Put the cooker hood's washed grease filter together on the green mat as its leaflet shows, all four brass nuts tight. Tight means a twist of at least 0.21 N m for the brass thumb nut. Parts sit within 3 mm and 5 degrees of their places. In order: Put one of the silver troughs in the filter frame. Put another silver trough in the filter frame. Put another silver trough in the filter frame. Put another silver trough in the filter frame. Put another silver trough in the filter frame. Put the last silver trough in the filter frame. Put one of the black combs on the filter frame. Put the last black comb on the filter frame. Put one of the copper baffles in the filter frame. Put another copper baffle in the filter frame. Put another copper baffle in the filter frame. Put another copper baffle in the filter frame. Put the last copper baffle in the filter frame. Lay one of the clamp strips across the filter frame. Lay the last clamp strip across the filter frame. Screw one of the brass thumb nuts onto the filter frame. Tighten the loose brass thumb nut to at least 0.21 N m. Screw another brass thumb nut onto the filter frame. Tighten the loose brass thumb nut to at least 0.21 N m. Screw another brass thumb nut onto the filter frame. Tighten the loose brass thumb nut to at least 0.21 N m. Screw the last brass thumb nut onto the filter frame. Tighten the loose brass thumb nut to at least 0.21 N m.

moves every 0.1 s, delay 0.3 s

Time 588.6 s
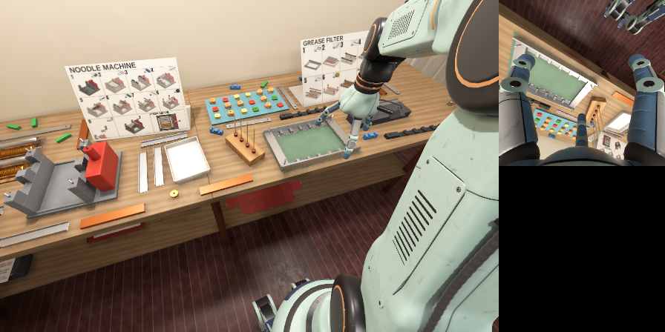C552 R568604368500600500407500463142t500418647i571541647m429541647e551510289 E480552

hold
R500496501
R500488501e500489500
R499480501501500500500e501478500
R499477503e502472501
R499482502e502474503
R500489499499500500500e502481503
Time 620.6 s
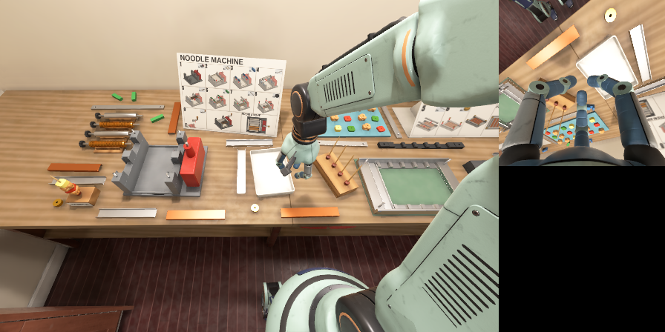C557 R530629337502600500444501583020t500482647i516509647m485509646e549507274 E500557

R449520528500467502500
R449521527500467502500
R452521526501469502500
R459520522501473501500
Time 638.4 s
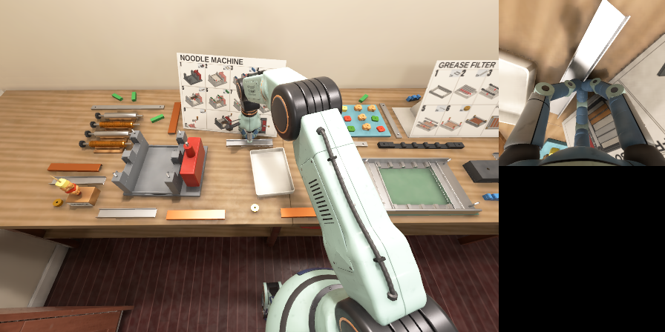C557 R498670399500600500496500600000t500491644i505504644m494504644e525565329 E500557

R500471500t500518489i477486481m522487482
R500467500t500517490i478486482m521487483
R500469499i479487483m521487484
R500482500t500516490m520488484
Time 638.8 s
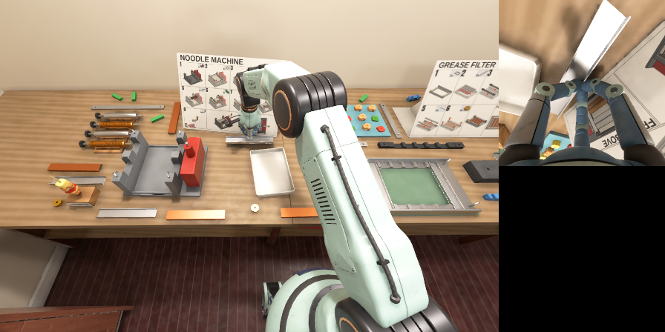C557 R498663399500600500496500600000t500492644i505504644m495504644e526562327 E500557

R500493500t500516491i480487484m520488485
Rt500515491i481488485m519489486
hold
R502499499t500514492i482489486m518489487
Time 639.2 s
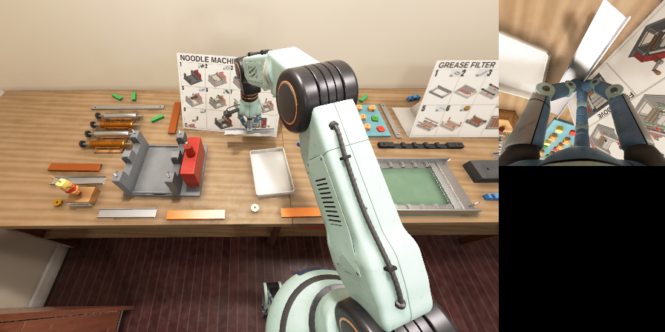C557 R498653399500600500495500600000t500491645i505504644m494504644e527555325 E500557

R510491496500503500500i482489487m517490487
R521482492500507500500i483489487
R533472487500512500500t500513492m517490488
R540466483500514500500m516490488
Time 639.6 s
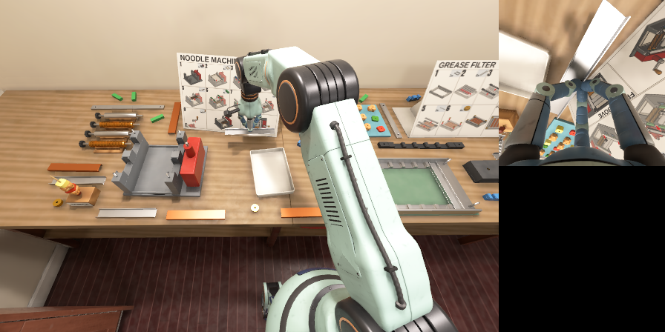C557 R499652399500600500496500600000t500491645i505504644m494504644e527555325 E500557

R544463482499515501500t500513493i484490488
R545463482499515501500
R544463483499515500500
R543463483499515500500m516491489
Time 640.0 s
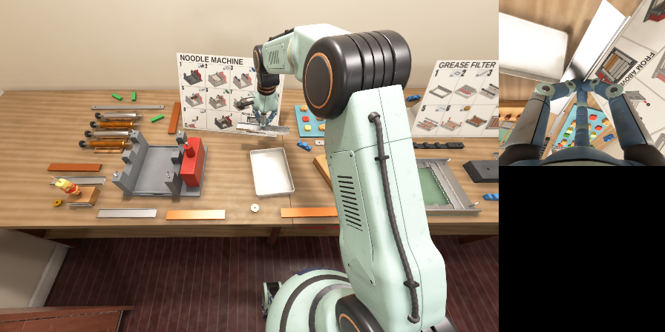C557 R514639393500600501514499599000t500491645i505504644m494504644e535542319 E500557

R544463482499516500500t500512493i484490489m515491489
R546464482499516500500i485491489m515491490
R548467481499515500500m514491490
R549472480499515500500t500511494i486491490
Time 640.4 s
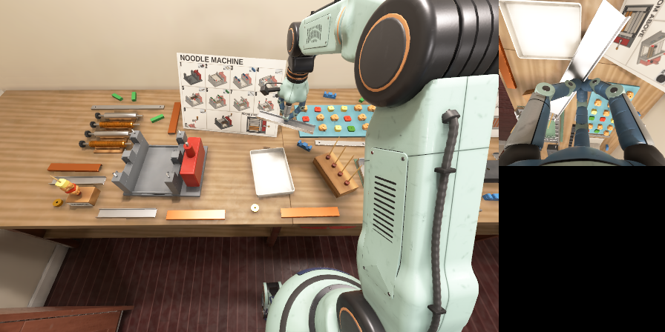C557 R533623386498600500536500593000t500491645i505504644m494504644e545528308 E500557

R552479479499515500500m514492491
R554486479499515500500m513492491
R555495479499515500500
R554503478499515500500t500510494i487492491
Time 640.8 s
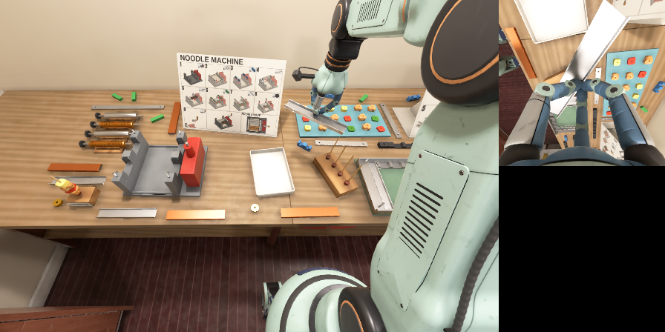C557 R555610378497600500557501582000t500491645i505504644m494504644e554518297 E500557

R555512478499516500500
R553518479499516500500
R550525481499515499500t500511494
R549531481499515499500t500512494i486491490m514492490
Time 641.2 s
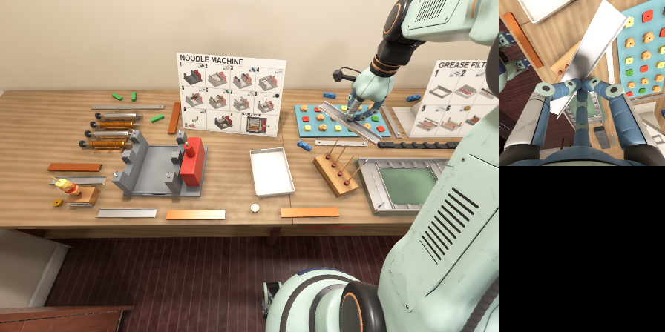C557 R576609370496600500572502569000t500491645i505504644m494504644e563514291 E500557

R547534481499515500500i485491490
R547535481499515500500
R545535482499515500500i486491490m514492491
R545536481499515500500t500510494i487492491m513492492
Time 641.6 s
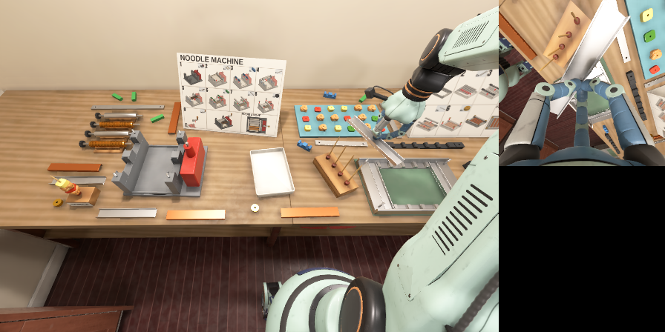C557 R601621361496600500588504548000t500491645i505504644m494504644e571516291 E500557

R543536482499515499500t500509495i488492492m511493493
R542538483499515499500i489493492
R538540485500514500500t500508495i490493493m510494493
R531539488500513500500t500508496i490494494m509494494
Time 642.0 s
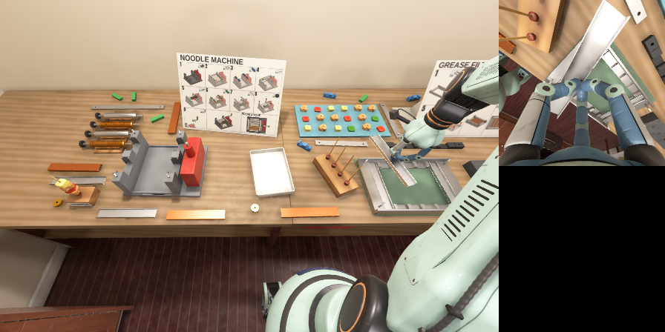C557 R621636353495600499596505527000t500491645i505504645m494504645e583522295 E500557

R517533493500509499500
R506527497500506499500t500509495i489493492m511494493
R501515500
Ri489493493
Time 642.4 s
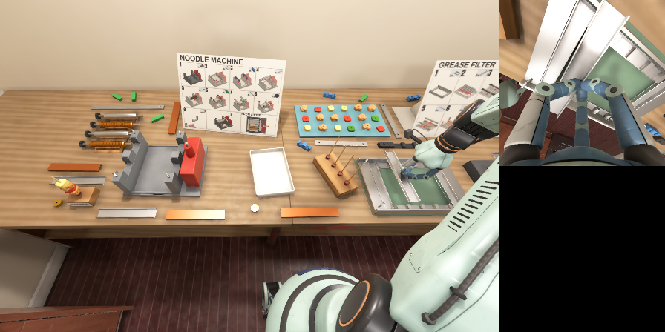C557 R636653348494600499600506507000t500490645i505504645m494503644e595531299 E500557

hold
R499500500t500510495
R500501500i488493492
R502502498500500501500
